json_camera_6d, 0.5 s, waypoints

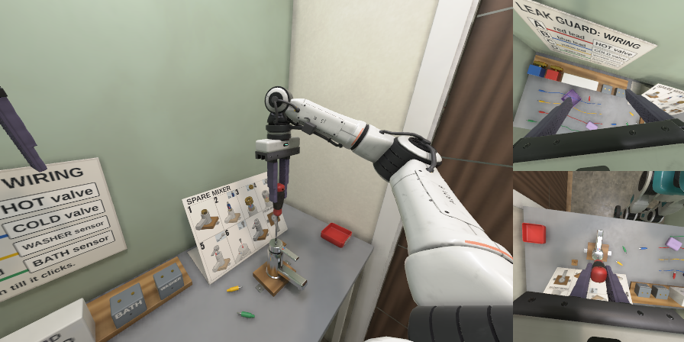R 64 72 503, 3 95 30, -76 21 -62, 31. L -398 19 231, -16 80 57, 42 -47 78, 128. Base. Camera 554, 0 -94 -33
{"right": {"position": [0.064, 0.072, 0.503], "rotation": [0.654, 0.208, -0.727, -0.756, 0.212, -0.619], "gripper": 0.031}, "left": {"position": [-0.398, 0.019, 0.231], "rotation": [-0.894, -0.365, 0.261, 0.419, -0.471, 0.776], "gripper": 0.128}, "base": [0.000, 0.000, 0.000]}

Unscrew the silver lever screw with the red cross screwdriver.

{"right": {"position": [0.063, 0.070, 0.502], "rotation": [-0.300, 0.278, -0.913, -0.954, -0.105, 0.282], "gripper": 0.000}, "left": {"position": [-0.397, 0.019, 0.231], "rotation": [-0.894, -0.365, 0.261, 0.419, -0.471, 0.776], "gripper": 0.128}, "base": [0.000, 0.000, 0.000]}
